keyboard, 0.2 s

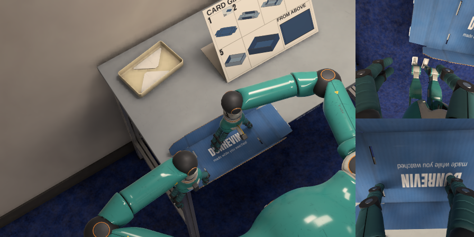R 29 1659 854, -1 100 1, -85 0 -52, 126, tips 0 -75 146, 12 74 147, -12 74 147. L -111 1585 622, 1 100 2, 80 -2 60, 90, tips 0 54 145, 12 -53 146, -12 -52 146. Base. Camera 1676, -9 87 49, 100 10 0

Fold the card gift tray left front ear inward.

R> x9 L> a3 f18 s8 k1 e5
